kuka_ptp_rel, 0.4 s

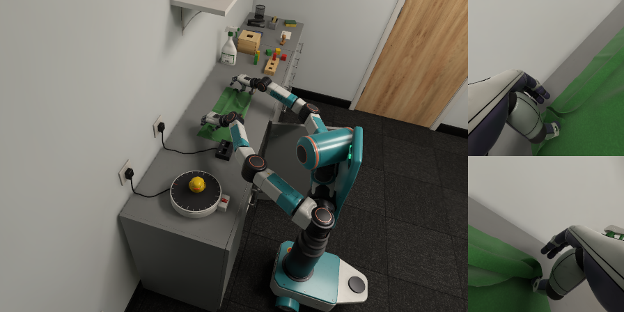R joints 70 72 -45 58 71 -29 3, 672 -695 897, 49 -18 -85, 80 -29 52, 45, tips 15 18 122, 24 78 123, 6 78 123, -9 31 78, -18 32 70. L joints 106 -22 -94 42 49 -52 62, 702 -302 894, 33 -12 -94, -88 31 -35, 45, tips 15 -18 122, 21 -78 123, 4 -78 123, -13 -78 119, -27 -79 107. Torso joints 224. Camera 303 941 2086, 13 -66 -74, -95 -28 9

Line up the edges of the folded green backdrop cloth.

R: PTP_REL {A1 0.85, A2 -1.16, A3 0.12, A4 -1.54, A5 0.10, A6 -0.25, A7 -1.31}
L: PTP_REL {A1 -0.39, A2 0.01, A3 -0.15, A4 0.00, A5 -0.37, A6 0.19, A7 0.23}
L: GRIP(45.2)
